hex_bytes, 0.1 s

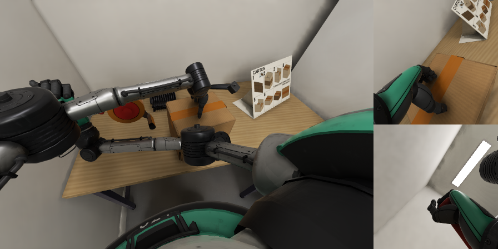R -366 188 312, -35 -43 83, 3 -89 -45, 0, tips 38 65 102, 19 35 73, 5 33 73, -9 33 69, -23 38 54. L 65 372 410, 0 100 1, -17 1 -99, 75, tips 15 -2 125, 21 -92 125, 4 -92 125, -13 -93 122, -28 -94 107. Base. Camera 1410, 1 76 65, 100 -1 0

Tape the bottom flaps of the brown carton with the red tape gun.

80680B7FE800800800FFF8008008008008008008008008008008008008008008008008008008008008003C6800800800800800800800800800800800800800800800800800800
